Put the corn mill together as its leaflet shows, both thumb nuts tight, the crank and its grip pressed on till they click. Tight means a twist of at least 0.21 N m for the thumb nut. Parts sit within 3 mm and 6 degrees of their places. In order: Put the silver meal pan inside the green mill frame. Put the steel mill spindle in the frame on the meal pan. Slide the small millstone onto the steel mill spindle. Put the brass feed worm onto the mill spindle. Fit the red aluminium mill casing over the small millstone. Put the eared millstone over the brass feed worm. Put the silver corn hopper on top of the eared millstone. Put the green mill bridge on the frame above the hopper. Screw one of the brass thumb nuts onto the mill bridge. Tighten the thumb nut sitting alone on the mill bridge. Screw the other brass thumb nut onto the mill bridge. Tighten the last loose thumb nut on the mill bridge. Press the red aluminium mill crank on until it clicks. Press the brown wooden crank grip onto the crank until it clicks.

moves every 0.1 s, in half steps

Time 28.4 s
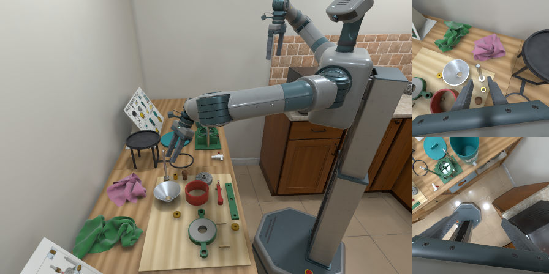C531 R597567591500600500563500577128e655530646 L454657465458587473447500585042e505568407

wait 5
L504498501
hold
L504498501
hold
hold
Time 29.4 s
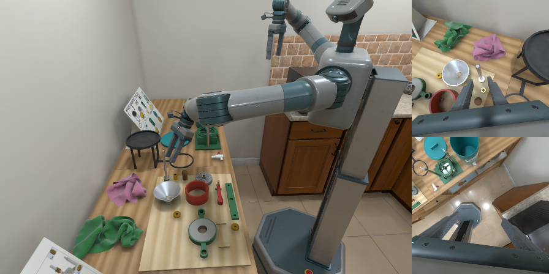C531 R597567591500600500563500577128e654530646 L454658466457586473447500585042e505568407

L493510495
L484524489500502500500
L475542482
L471554479
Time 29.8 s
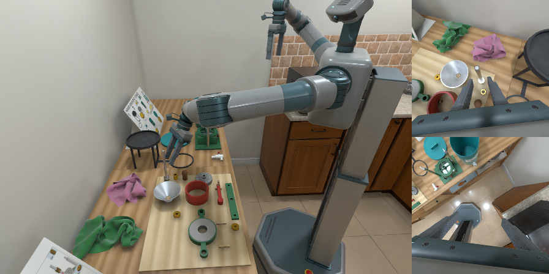C531 R597567591500600500563500577128e654530646 L452661464457587473447500585042e505570407

L471556479
L473552481
L478542484
L484532487
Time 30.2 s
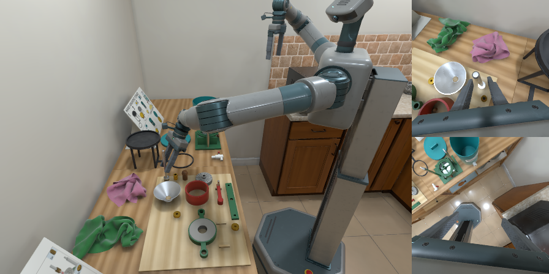C531 R597567591500600500563500577128e654530646 L447670461458587473447500585042e505574408

L491520492500500500500
hold
hold
L502498500500500500460
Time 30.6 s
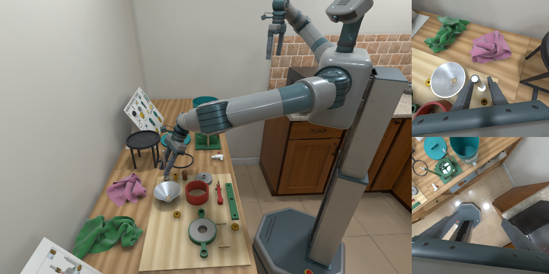C531 R597567591500600500563500577128e654530646 L445673461458587473447500585042e505576409

L502498498500500500460
L502498498500500500460
hold
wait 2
L502496500500500500484
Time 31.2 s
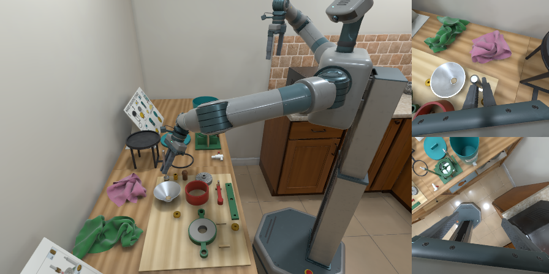C531 R597567591500600500563500577128e654530646 L445673461458587473447500585011e505576409

hold
hold
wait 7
L502478498
L504458499
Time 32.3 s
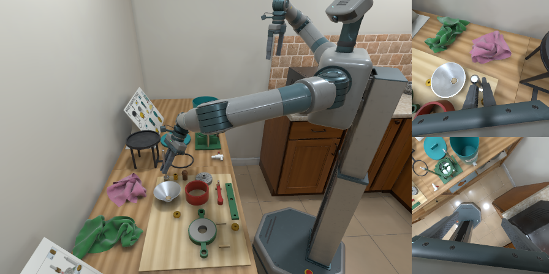C531 R597567591500600500563500577128e654530646 L445671461458587473447500585011e505575409

L506436503
L510424512
L522424538
L533430566
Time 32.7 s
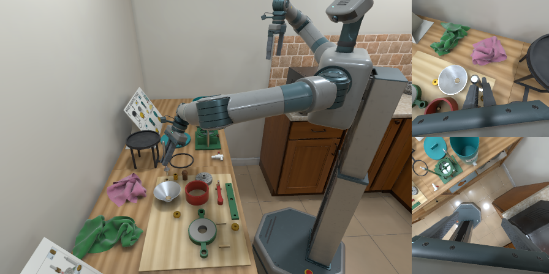C531 R597567591500600500563500577128e654530646 L447660464458587474447500585011e505570407

L543434592e481470566
L549434608e478468580
L556432613
L562434614
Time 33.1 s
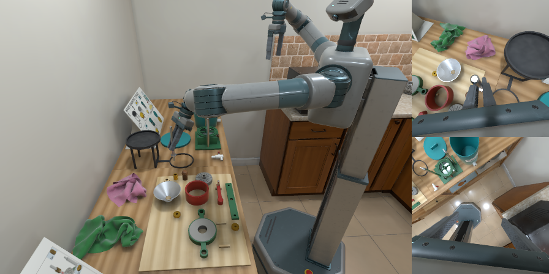C531 R597567591500600500563500577128e655529646 L455650481458587473447500585011e502565418

L566434617
L565438619
L565444620
L564452622
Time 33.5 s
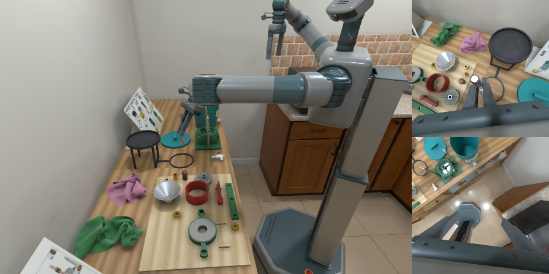C531 R597567591500600500563500577128e655529646 L465641500458587473447500585011e500561433

L564460622
L564468622
L566476623
L566484625
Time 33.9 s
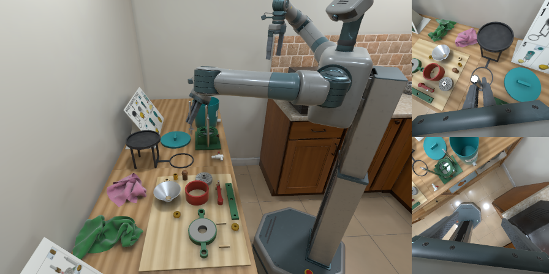C531 R597567592500600500563500577128e655529646 L475636520458587473447501585011e501559453

L566490627
L565494629
L565498629
L566504627
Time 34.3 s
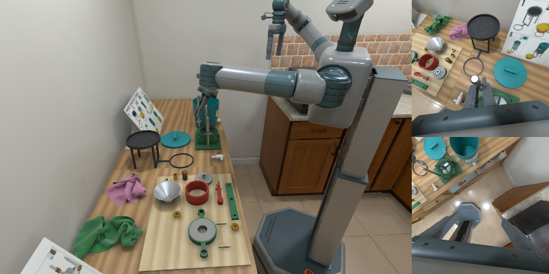C531 R597567592500600500563500577128e655529646 L486636542458587473447501585011e506560474

L562514624
L558524615
L546540589
L533550558
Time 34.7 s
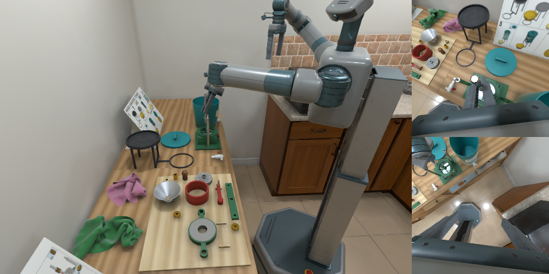C531 R598567592500600500563500577128e654529646 L495640560458587472447501585011e514564493

L517552529
L509544510
L502528498502500500500
hold
